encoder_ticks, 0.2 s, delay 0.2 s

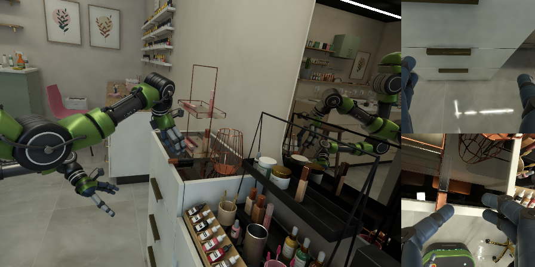R joints -30 53 62 17 -93 101, 716 124 927, 41 -21 -89, 22 -92 32, 36, tips 0 -27 145, 12 26 147, -12 26 146. L joints 19 -17 105 58 -73 37, 502 227 674, 76 -5 -65, -8 -100 -2, 126, tips 0 75 145, 12 -74 147, -12 -74 147. Torso joints 495. Camera 503 -580 1231, 38 88 -30, 93 -36 11
1705,2645,2759,2239,995,3192,36,0,-27,145,12,26,147,-12,26,146,2260,1860,3246,2710,1221,2467,126,0,75,145,12,-74,147,-12,-74,147,495

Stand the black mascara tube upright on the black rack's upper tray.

1729,2653,2690,2373,1144,3365,36,0,-27,145,12,26,146,-12,26,146,2260,1860,3246,2710,1220,2467,126,0,75,145,12,-74,147,-12,-74,147,495
